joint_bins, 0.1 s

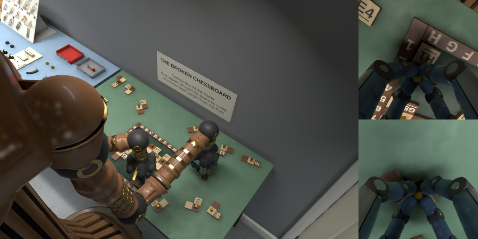R joints 15 5 -11 99 1 -104 -39, 572 -282 34, 0 1 -100, 82 57 0, 16, tips 0 -18 179, 19 0 179, 0 17 179, -17 0 179. L joints -25 -1 -27 107 -1 -106 34, 352 -112 43, 0 1 -100, -95 31 0, 7, tips 0 12 178, 14 0 178, 0 -15 178, -13 0 178. Torso joints 521. Base. Camera -51 -607 1202, 51 39 -77, 63 -77 3

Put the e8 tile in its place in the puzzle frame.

128 128 128 128 128 129 128 9 128 129 128 126 128 128 128 127 129 128 128 128 128 128 128 127 128 130 129 0 128 128 128 128 128 128 128 128 128 128 128 128 128 128 128 128
